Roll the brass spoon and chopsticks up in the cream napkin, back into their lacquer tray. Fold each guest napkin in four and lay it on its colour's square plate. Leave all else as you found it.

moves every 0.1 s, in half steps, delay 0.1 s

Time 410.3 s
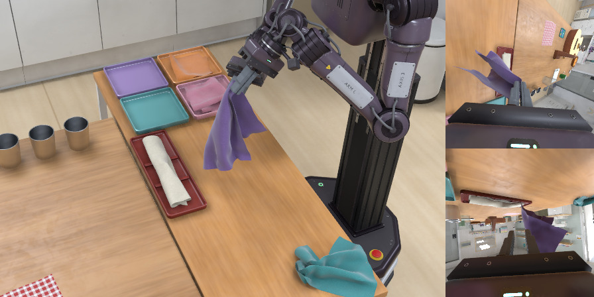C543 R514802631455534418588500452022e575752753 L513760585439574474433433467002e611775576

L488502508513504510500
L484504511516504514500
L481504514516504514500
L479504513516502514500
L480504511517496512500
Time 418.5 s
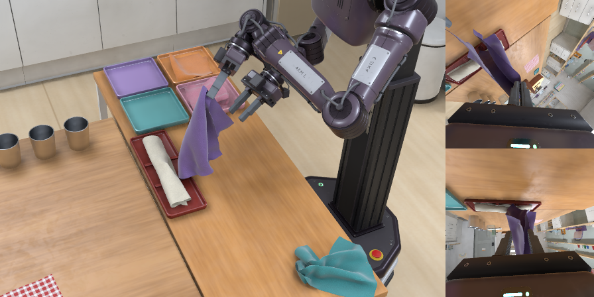C543 R516801609431550447561500421033e598769713 L498769590448562441505433426002e576748548

R477516483
R484510491
R495504496
R500500500
hold
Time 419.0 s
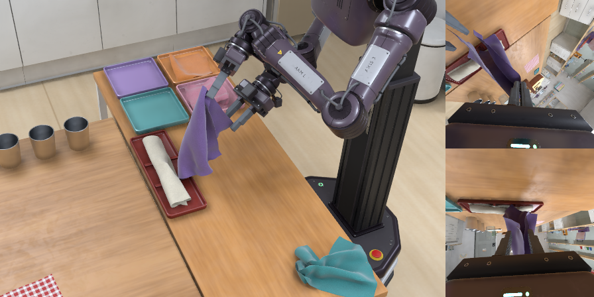C543 R511804604431550448560500420033e594772708 L498769590448562441505433426002e576748548

hold
hold
hold
hold
hold
hold
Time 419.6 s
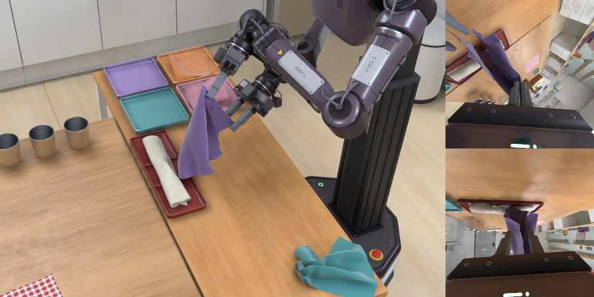C543 R510804604431550448560500420033e594772708 L498769590448562441505433426002e576748548

hold
R501500503
R501500503500500500467
hold
R502498501
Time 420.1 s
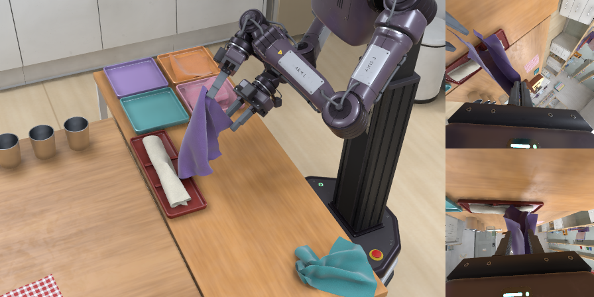C543 R510804605431550448560500420033e594772708 L498769590448562441505433426002e576748548

hold
hold
hold
hold
hold
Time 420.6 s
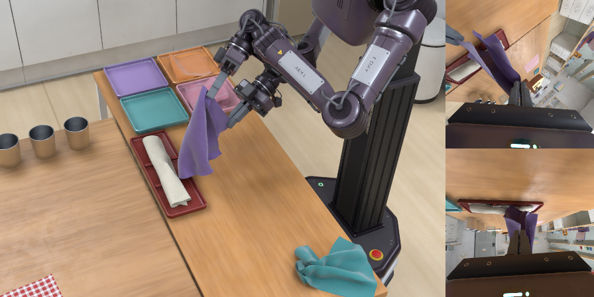C543 R510804605431550448560500420002e594772708 L498769590448562441505433426002e576748548

hold
hold
hold
R499498506502498501500 L502498501503506503500
R500496511504496502500 L504496500507512505500
R501494513506494501500 L507496499508516508500
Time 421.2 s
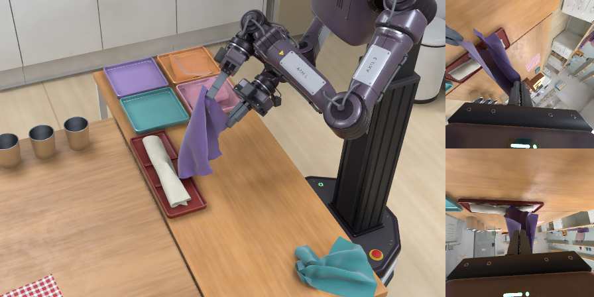C543 R510804605432551448561501421002e594772709 L498769590445562444503434425002e577748547

R499492517508494501500 L507496499511520509500
R498492519508492501500 L507494499513524510500
R498492519509492500500 L509494500510524511500
R497492521509492500500 L509494500510524511500
R497494521509492500500 L509496500509524508500
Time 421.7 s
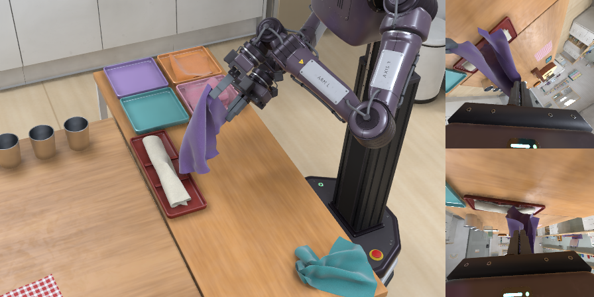C543 R510802610435555447566507426002e592771713 L499768589430561463493442419002e590747539

R497492521513490501500 L510498498502524501500
R497490523514488502500 L512498497493524495500
R497490523514486502500 L514498497490524493500
R499490523515486500500 L514498497487524494500
R499490523517486501500 L514500497487524494500
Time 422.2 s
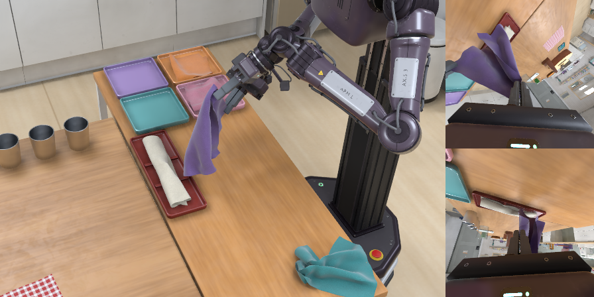C543 R509800615440561447574516435002e589771719 L502767588425562479473441424002e608755541

R499488523516486503500 L516502498488524493500
R499486523517484501500 L518504499487522490500
R500486526519484502500 L520502500483518488500
R499486528519484502500 L522504499481516488500
R499486528520482500500 L523504497480514487500
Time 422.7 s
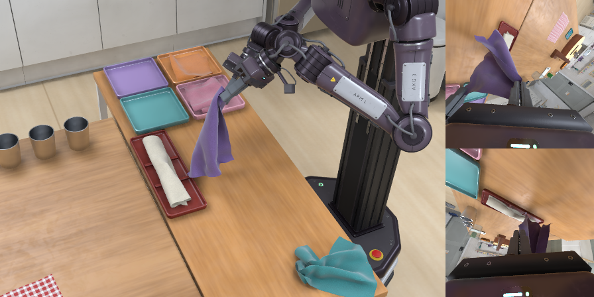C543 R508797622447569450582527450002e584770724 L507768587427567485453435440002e620768558

R501484527522482501500 L524504500480514487500
R501482529522482501500 L526504500480514487500
R501480527522480501500 L527506503482512486500
R502478525522480501500 L527506503484510486500
R504478521521482503500 L526506505489506486500
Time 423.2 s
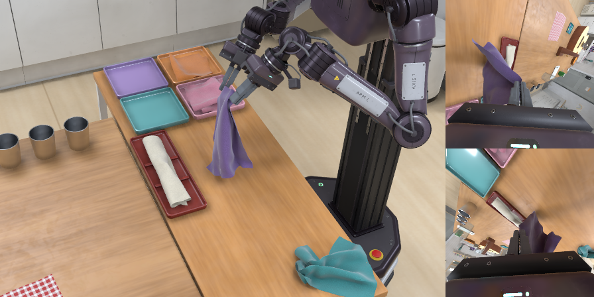C543 R508792630455578456589536472002e581770727 L514770587434573482438433459002e622772567

R503478519521482503500 L526506505494502484500
R503478519522482501500 L524508504496502483500
R505476519520482500500 L524508506496502485500
R505476519522482501500 L526506505496500485500
R504476515522482501500 L527504503496500485500
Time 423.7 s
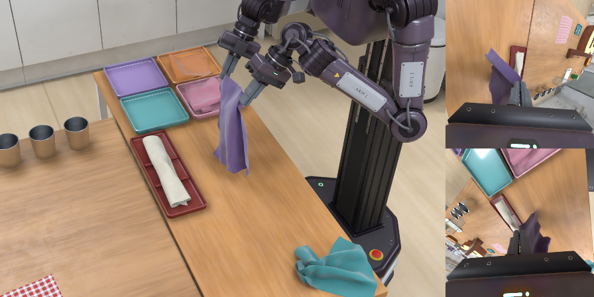C543 R508786635461585465592540495002e580771723 L520772588444580479427441465002e623774576

R504474515522482501500 L526504505496500485500
R506476516522480501500 L525504507497500486500
R507476514522480501500 L527504508500500485500
R510474513521482503500 L527506508504500486500
R510474511521482503500 L527508508506500487500
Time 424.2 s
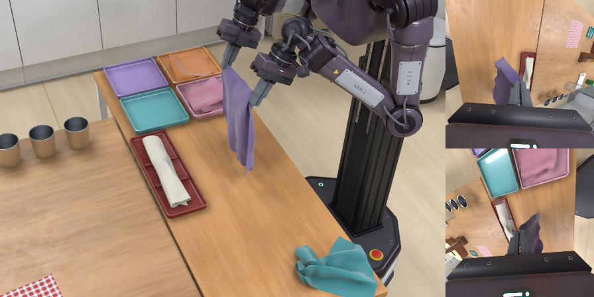C543 R509780639465591476590540519002e574774717 L527774590456587478420451466002e622776583

R508476512520482500500 L525506507504500486500
R506482507515486500500 L520504504503500488500
R505488504513490501500 L514504502503500493500
R503494503 L508502501502500496500
hold
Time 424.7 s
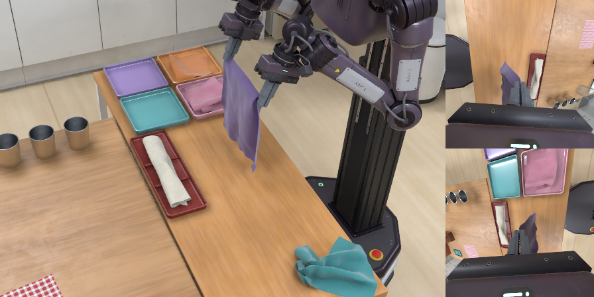C543 R511775641466593486586536537002e568775712 L532775591465592482415460464002e623776590

hold
hold
hold
hold
hold
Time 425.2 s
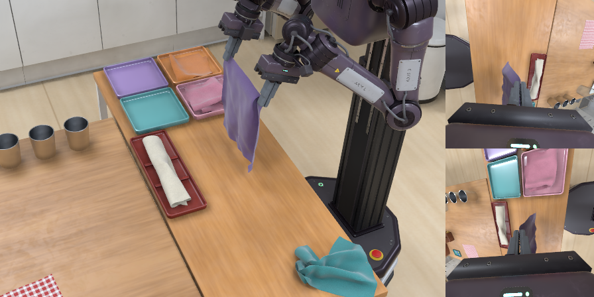C543 R511775641467593486586536537002e567775712 L532775591465592482415461465002e623776590

hold
hold
hold
hold
hold
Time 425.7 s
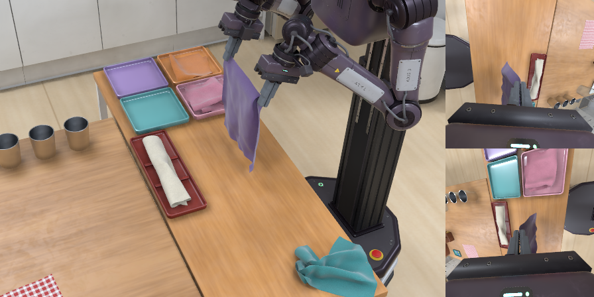C543 R511775641467593486586536537002e567775712 L532775591465592482415461465002e623776590

hold
hold
R501506503 L501508503502500501500
R498516504499500502500 L501518503
R495522507498500504500 L496526505504500502500
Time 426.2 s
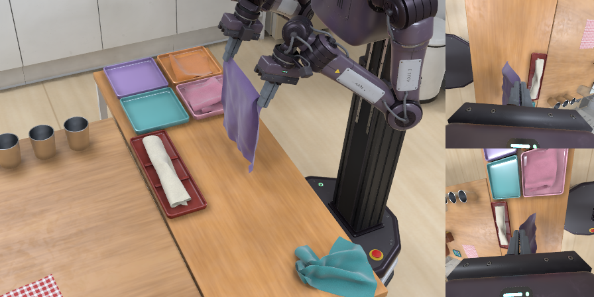C543 R510776641466593486586536537002e568775713 L532777591465592482415461464002e624776590

R490526509498500505500 L490530509
R484528511498500505500 L486528511501500503500
R478526510 L482526512
R475524507498500504500 L476524505500500504500
R473522501 L472524499498500504500
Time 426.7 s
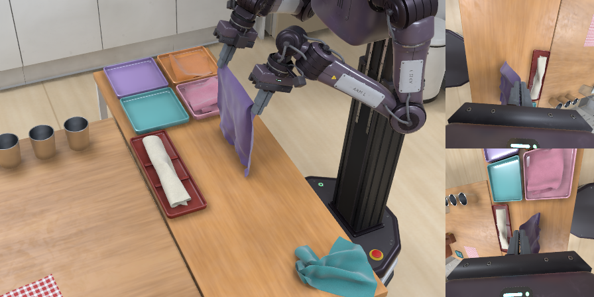C543 R506783644463592484584540536002e571774719 L528785594463592484416460464002e625776586

R472522499498498504500 L471522496498500504500
R472522494498498505500 L473522492498500504500
R473522492498500505500 L474520491498500505500
R473520492498500505500 L475520491
R474520491 L474520491500500504500
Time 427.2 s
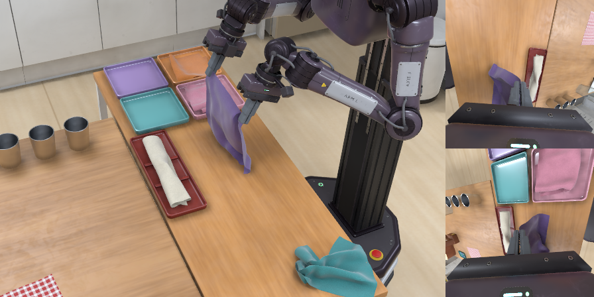C543 R497790643460590483583544535002e571774719 L519791592460590482418456464002e621775579

R474520489500500504500 L474520491499500506500
R473518488498500505500 L474518489498502505500
R472518490498500505500 L474518491498502504500
R474518489498500505500 L474518491498500504500
R475518487498500505500 L473520488498500505500
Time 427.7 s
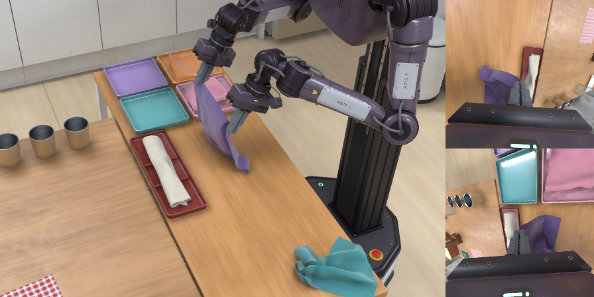C543 R489796639456588481581548535002e567774718 L512797589456588481419452465002e617774572

R473518486498500505500 L473520486498500505500
R473518486 L476518485498500504500
R473516488498500504500 L473516486498500504500
R473516488498500505500 L473518488499500506500
R475518487498500505500 L473518488
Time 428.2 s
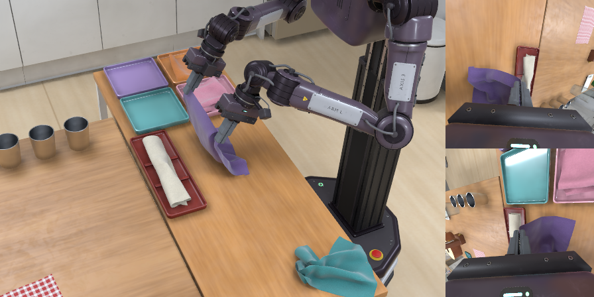C543 R481801636453586480579551534002e561774717 L503802585453586479421448466002e612771565

R475518487498500505500 L473518486498500504500
R481514489 L478512490498500504500
R487508494 L487508494498500504500
R496502498499498502500 L496504498
hold
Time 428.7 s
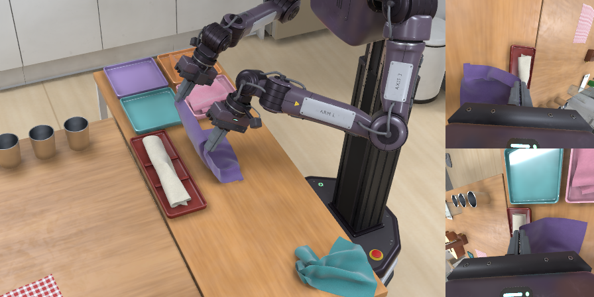C543 R476805633451584479578554533002e557773716 L497807582450584478423446466002e607768559

R502498501499500502500
hold
hold
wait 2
L501498503
R503498499
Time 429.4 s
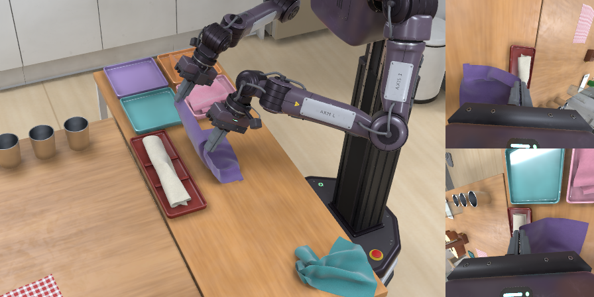C543 R476805633450584479577554533002e556773716 L497807582450584478423445466002e607768559

hold
hold
hold
hold
R510490502501500498500 L509490504501500498500
R519480506 L519480506
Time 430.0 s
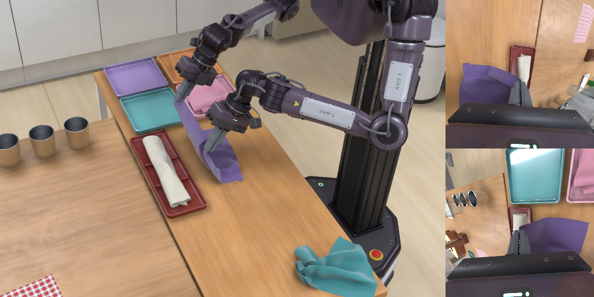C543 R476805633450584479577554533002e556773716 L497806582450584478423446466002e607768559

R526472509502500496500 L527472508502500496500
R531468509502500495500 L534466508502502495500
R535464509503500493500 L534462508502502495500
R533462510502500495500 L534464508501500494500
R533464510502500495500 L536464507501500494500
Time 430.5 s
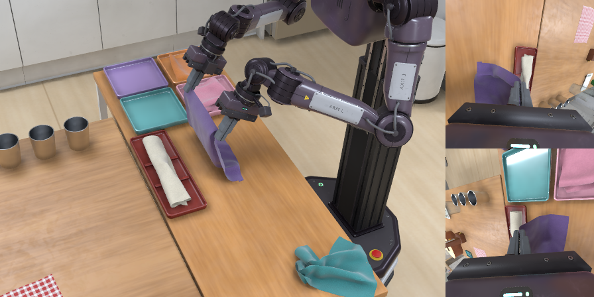C543 R484797635454587480580550534002e561774715 L505798584454586480421450466002e612773568

R534466508504500495500 L538462508502500495500
R535466509504500495500 L538464508502500495500
R536468507502500496500 L539466506
R539470506502500496500 L540468504500500496500
R538470508502500496500 L540468504
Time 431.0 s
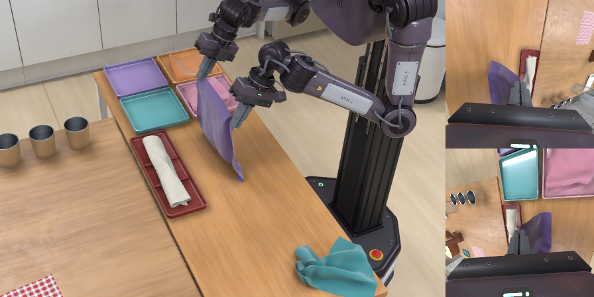C543 R493788637458589482582546535002e564775713 L515788586458589482418454466002e618776582

R538470508502500496500 L539470506502498496500
R541470507502500496500 L541470505502498496500
R541470507502500496500 L541470507502500496500
R542472508502500496500 L542472508502500496500e513500541
R544474508502500495500 L543474506502500495500e514500539
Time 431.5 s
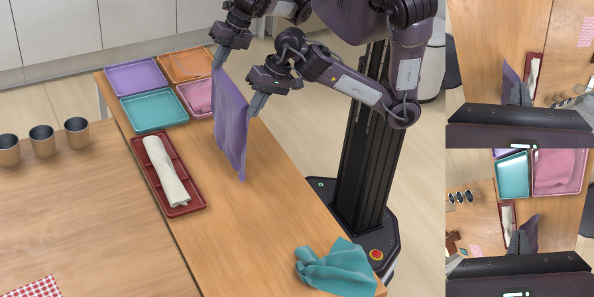C543 R503779639461590483583543535002e566775714 L526780588461590483417457465002e623776592

R542478508e497500503 L543478506e514498528
R535482504502500496500e497498503 L535484504500500496500e512498518
R524488504e499500497 L523488503e506498511
R513494501e502500496 L510494502501500498500e501498507
Re499500497 Le499500502
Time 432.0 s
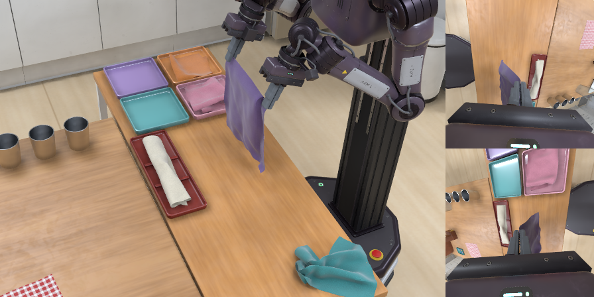C543 R512775640464592485585540536002e566775715 L535775589464592484415460464002e627776599

hold
hold
L504498500
hold
hold
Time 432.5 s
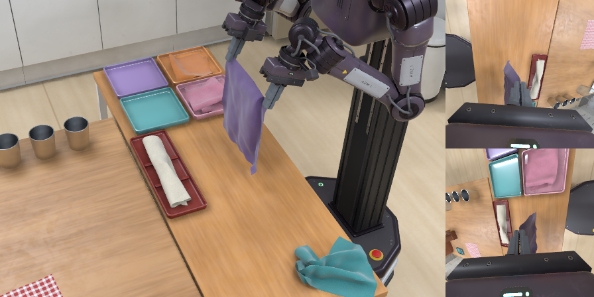C543 R512775640464592485585539536002e566775715 L535775589464592484415461464002e627776599

R502498501501500498500
hold
hold
hold
hold
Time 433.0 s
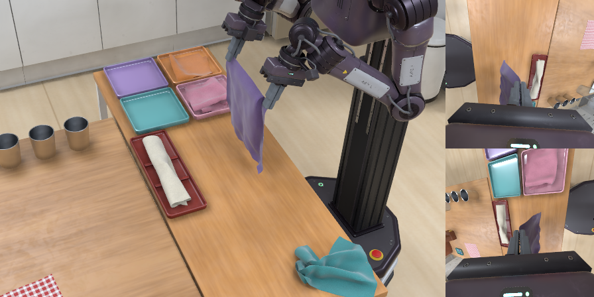C543 R512775640464592485585539536002e566775715 L535775589464592484415461464002e627776599

hold
hold
hold
hold
hold
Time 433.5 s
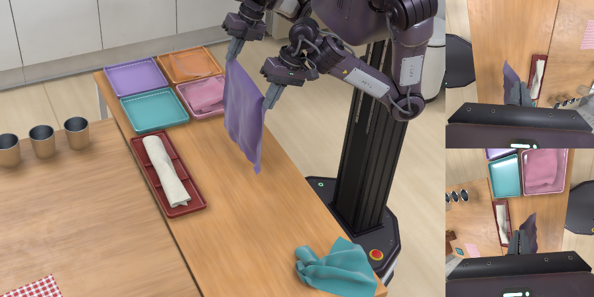C543 R512775640464592485585539536002e566775715 L535775589464592484415461464002e627776599

hold
R502504501 L500508500
R499510502 L497518501
R497514501500498500500 L496526500
R496518500 L496532500
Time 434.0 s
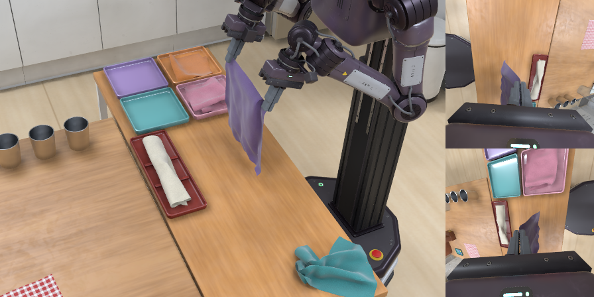C543 R512776641464592485585539536002e566775715 L534778589464592484415461464002e628776598

R491522500 L491532500
R487524499498500504500 L485528500498500504500
R482524496 L478524499
R477524497498500504500 L475522498498500504500
R473522497498500505500 L474522495499500506500
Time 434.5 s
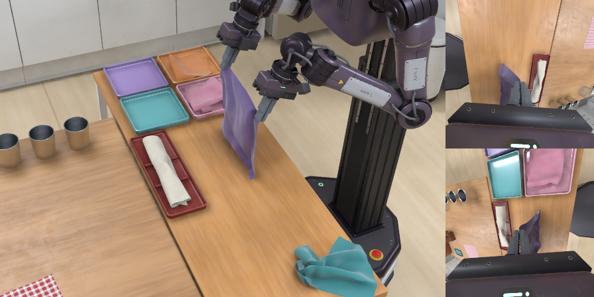C543 R508783640463592484584540536002e568774718 L530786589463591483416459464002e629776591

R473524497498500505500 L474522495
R474522495498500504500 L474520495498500504500
R476520496498500504500 L473520497498500505500
R474518495498500505500 L471520496498500505500
R474518495498500505500 L474518495498500504500
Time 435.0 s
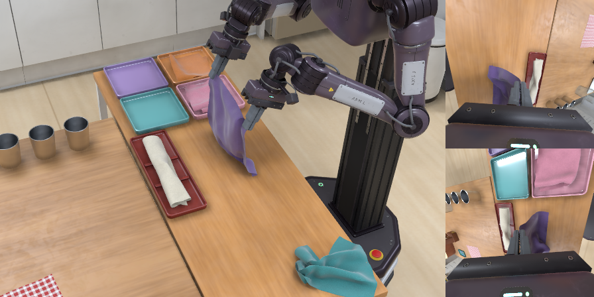C543 R500789639459590482582544535002e567774719 L522793587459589482418455465002e625775581

R473518497498500505500 L474518495498500504500
R473520497 L474518495498500505500
R472518494498498504500 L472518494499500506500
R471518492498498505500 L472518494500500504500
R471518492498500505500 L472518494498500504500
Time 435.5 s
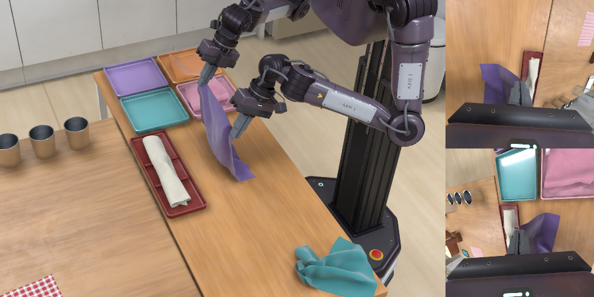C543 R492795637456588481580548535002e565774719 L514798585455587480420451465002e620773571

R473518492498500505500 L471518492498500505500
R473518492 L472518490
R475518493498500504500 L475518491498502504500
R475520491498500504500 L477520492
R475520491498500504500 L476520490498500504500
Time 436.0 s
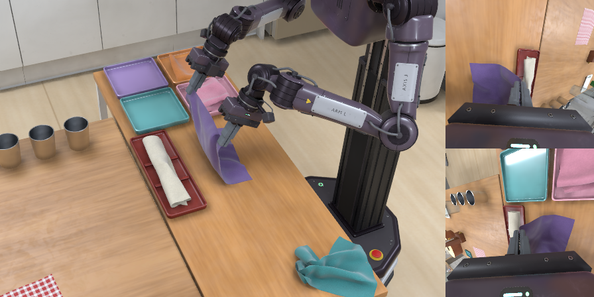C543 R484800635453586480579552534002e561774718 L506804583452585479422448467002e614770562

R476520490498500504500 L475520493
R475518491 L475520493498500504500
R481514494499500502500 L480516496
R489510495 L489510495
R496504500499500502500 L496504498
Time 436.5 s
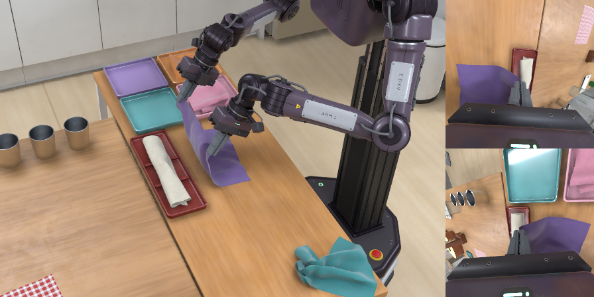C543 R477806632451585479578553534002e556773717 L499809581451584478423446467002e608767556

hold
R502498501
hold
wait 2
L502498501
hold
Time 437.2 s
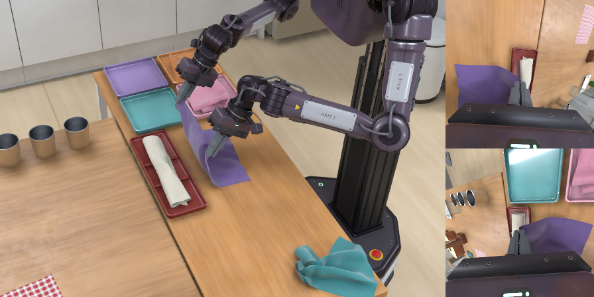C543 R476806632451584479577554533002e556773717 L498810581450584478423446467002e607767556

hold
R506502501 L503502499
R511508500499502502500 L501510498502502501500
R515516500499504502500 L500516496502504501500
R519520502501506503500 L501522494499506502500
R522522505502506501500 L506522496499506502500
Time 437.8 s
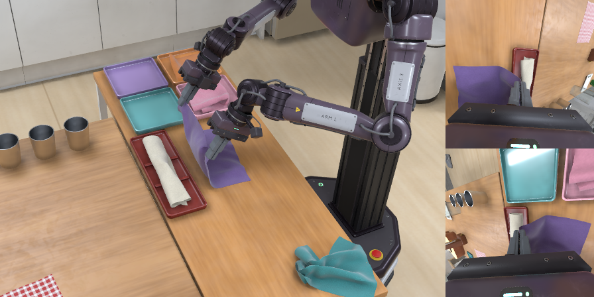C543 R479809632450584479578554532002e554772719 L498812580450584480422446468002e608766556

R525522507500504500500 L513520499500506500500
R527518508499504502500 L519518502500506500500
R529514508499504502500 L522514505499504502500
R528512510499504502500 L525512507499504502500
R531514509499504502500 L525510507
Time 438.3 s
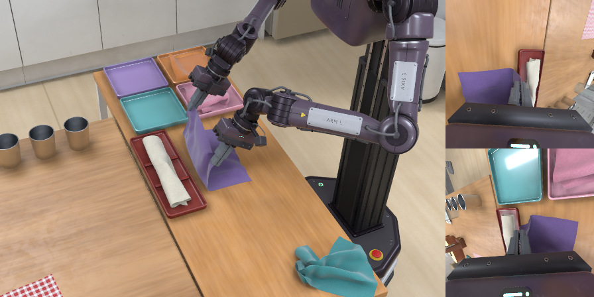C543 R486814634448583482579555528002e550768726 L502818580448583482421445472002e611764551

R531514509 L525512509499502502500
R529514508499502502500 L524512510499504502500
R526514509499504502500 L523512508
R526514509 L525514509499502502500
R526518509 L525516509
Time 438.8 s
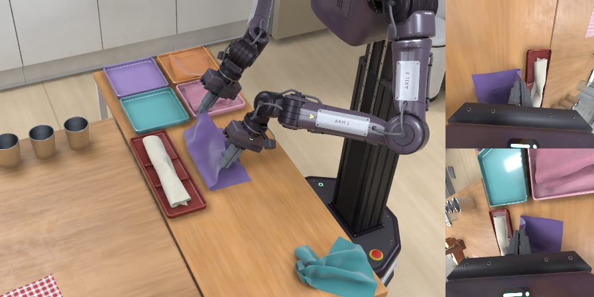C543 R493818636446583483579556525002e544764732 L509821582447583483421444474002e614761547

R527520508499500502500 L523518508
R523522508 L521518507
R521524507 L521520507499502502500
R522526505499500502500 L519522506
R522526505e501502494 L517522505499500502500
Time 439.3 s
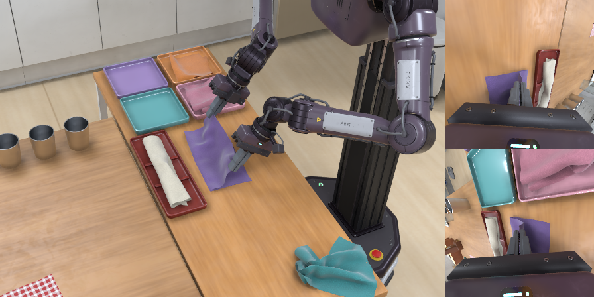C543 R499825638446582483578557525002e541761733 L514827584445582483422443476002e616758544

R519526506499500502500 L517520505
R519526506 L517520505499500502500
R517526505499500502500 L516522507
R517528505 L515522506
R515524505499500502500 L512518503499500502500
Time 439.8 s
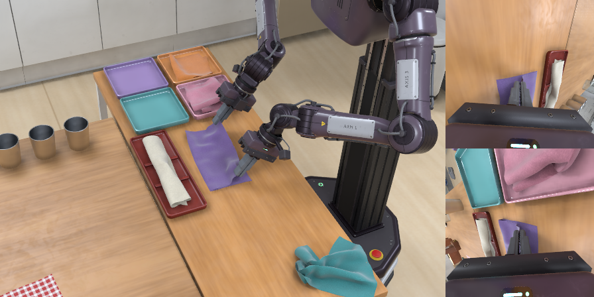C543 R504832640444581483577558525002e541762733 L518833585444581482422442476002e616757543

R512516503 L510514502
R505508502 L505508502
hold
hold
hold
hold
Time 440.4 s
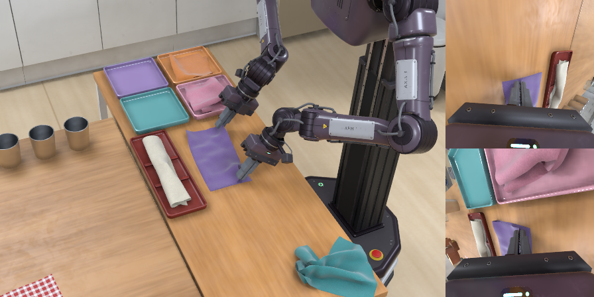C543 R506836640444581482577559524002e542762732 L520836586444581482423441476002e616758543

R502498501500500500518 L502498501500500500518
R503498499 L502496501
R503496499
R504496502 L502496501
R507496503 L504496502
R509498504 L507498503
R512498503 L515498505
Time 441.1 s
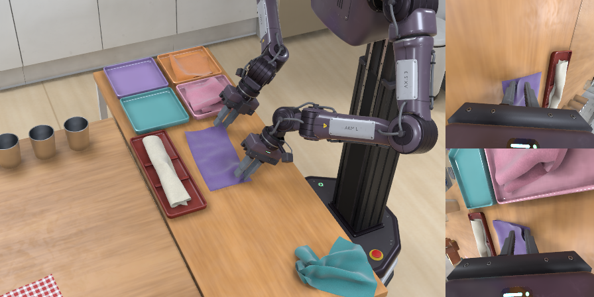C543 R506835640444581482577559525020e542762732 L520835586444581482423441476020e616758543

R515498505 L521498507
R517498505 L525500509
R519498506 L526500511
R519496506 L526496511
R517492505 L526492509
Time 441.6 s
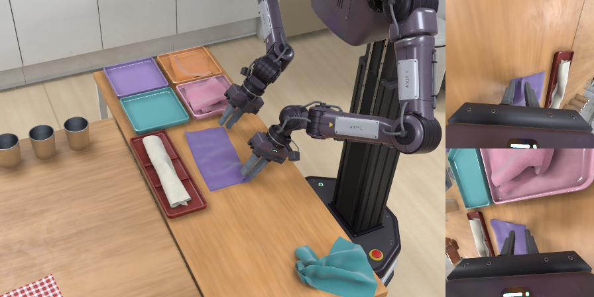C543 R510835642444581482577559525020e542762732 L525835588444581482423441476020e618757542

R515484505 L527486508
R516476503 L524478506
R512468503 L517470505
R507464503 L512466503
R504476502 L507478503
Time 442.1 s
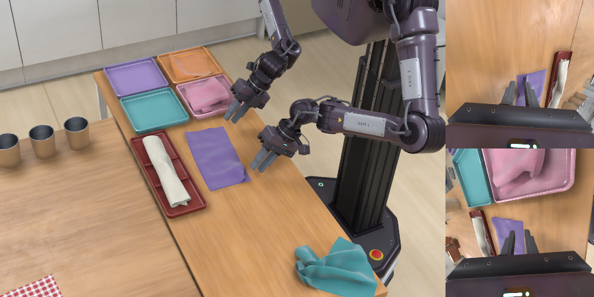C543 R514830643444581482577559524020e540761732 L531830589444581482423441476020e620754540

L502492501
R502498501
hold
R502498501502500501504 L503498499500498500503
R500496496504494500500 L507492494501492498500
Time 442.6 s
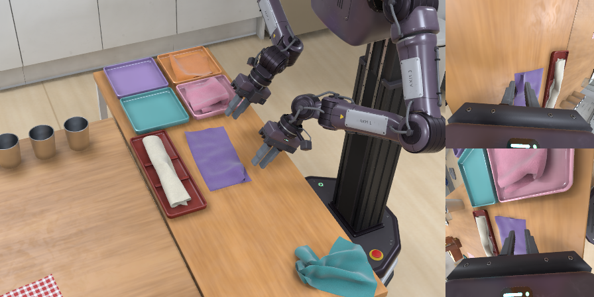C543 R514827643444581482577559525020e539761732 L532828589444581482423441476020e621753539

R497494488505488498510 L510486487502486496509
R495490482511482496500 L513480480502478495500
R494488480514476493511 L518474475501472492508
R493486477514474493500 L518472473502470490500
R492488479514472493506 L518476473502470490503
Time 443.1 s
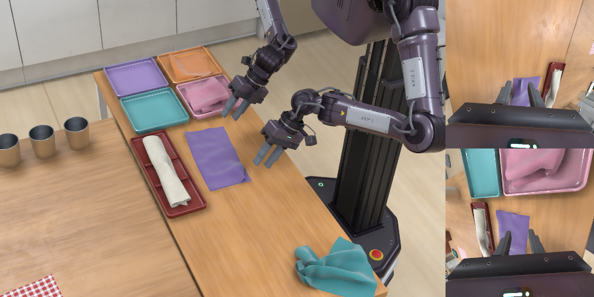C543 R513825639449584482575554539036e539760733 L535823585451584475425445463035e622753539

R493490477514472493500 L517480470503470493500
R494492478515474496506 L519480467505470493500
R494494480515472496500 L521486463507472494500
R493496482515472496505 L521490463508472497500
R495500482512472497500 L519492462507472499500
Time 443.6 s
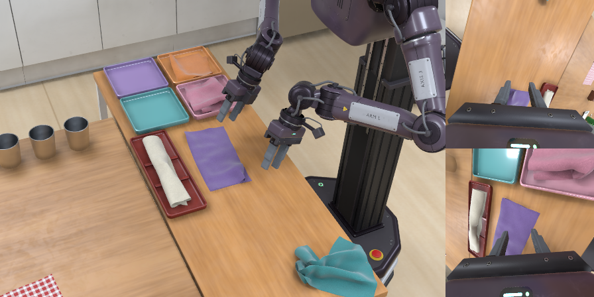C543 R510823633459589482564542565048e549766730 L539818576466588468435453440038e632756545

R493500482512472497506 L518494458507474499500
R495500482515472496500 L518496458508474497500
R494500480514472497506 L518494458508472497500
R494502480514472497500 L517494457507472499500
R494502480515472496503 L518498458507474499500
